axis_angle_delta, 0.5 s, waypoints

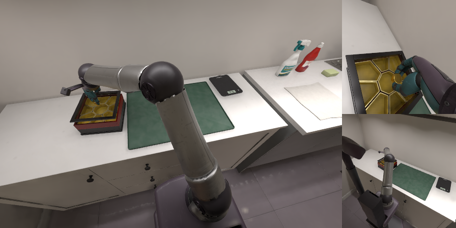R 594 405 150, 0 0 -100, 83 56 0, 24, tips 16 27 124, 24 67 125, 7 67 126, -10 43 56, -22 42 51. Base. Camera 17 138 652, 62 -15 -77, -23 -97 0

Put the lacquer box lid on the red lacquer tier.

position: 0.2 -0.1 -2.0; rotation: -0.32 -0.95 -0.01 1.1; gripper: 1.0; thumb: 0.1 1.6 -0.4; index: -0.1 -0.7 -0.2; middle: 0.0 -0.8 -0.3; ring: 0.0 0.0 0.0; little: 0.0 0.0 0.0
base: 0.0 0.0 0.0
